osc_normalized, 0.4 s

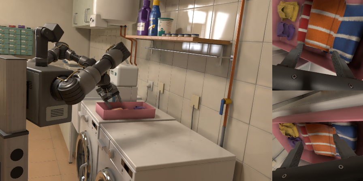R 570 -23 948, 56 -5 -83, -76 38 -53, 71. L 630 99 949, 39 -39 -83, -76 38 -53, 68. Base. Camera -613 -1307 1375, 72 67 -18, 69 -72 8

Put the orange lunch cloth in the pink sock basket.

[0.001, 0.002, 0.052, -0.005, -0.024, 0.001, -0.28, -0.003, 0.003, 0.053, 0.000, -0.019, 0.000, -0.25, 0.000, 0.000, 0.000]
